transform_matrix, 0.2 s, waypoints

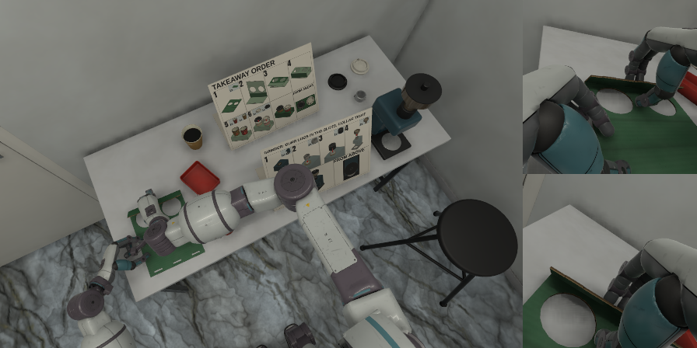R 799 139 808, 23 -2 -97, 97 -9 23, 34, tips 22 37 152, 30 92 154, 6 92 154. L 695 242 798, -5 -75 -66, -100 8 -2, 21, tips 26 -29 153, 25 -86 154, 8 -54 92. Base. Camera 335 -29 2030, 29 -19 -94, -52 -85 1
right matrix: 0.089 0.969 0.231 0.799 0.996 -0.086 -0.023 0.139 -0.002 0.233 -0.973 0.808; gripper: 0.034; thumb: 0.022 0.037 0.152; index: 0.030 0.092 0.154; middle: 0.006 0.092 0.154
left matrix: -0.062 -0.997 -0.046 0.695 -0.658 0.075 -0.749 0.242 0.751 -0.016 -0.660 0.798; gripper: 0.021; thumb: 0.026 -0.029 0.153; index: 0.025 -0.086 0.154; middle: 0.008 -0.054 0.092
base: 0.000 0.000 0.000

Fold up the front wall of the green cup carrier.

right matrix: 0.089 0.994 0.071 0.789 0.996 -0.089 -0.005 0.141 0.001 0.071 -0.997 0.800; gripper: 0.045; thumb: 0.021 0.025 0.153; index: 0.030 0.091 0.155; middle: 0.006 0.091 0.155
left matrix: -0.044 -0.997 -0.058 0.694 -0.668 0.073 -0.740 0.240 0.743 0.006 -0.670 0.782; gripper: 0.026; thumb: 0.022 -0.026 0.153; index: 0.022 -0.090 0.155; middle: 0.009 -0.054 0.092
